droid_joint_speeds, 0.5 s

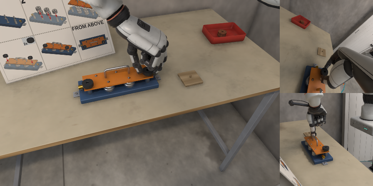R joints -24 43 71 -62 118 105, 622 142 75, 0 0 -100, -47 -89 0, 16, tips 21 40 177, 22 92 178, 9 64 89, -14 61 79, -31 59 73. Torso joints 465. Camera 139 359 507, 65 -25 -72, -36 -93 0

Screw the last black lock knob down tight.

[0.10, 0.19, -0.33, 0.01, 0.48, 0.19, 0.99, 0.000, 0.000, 0.000, 0.000, 0.004, -0.001, 0.000, 0.000, 0.000, 0.000, 0.000, 0.000, 0.000, 0.000, 0.000, 0.000]
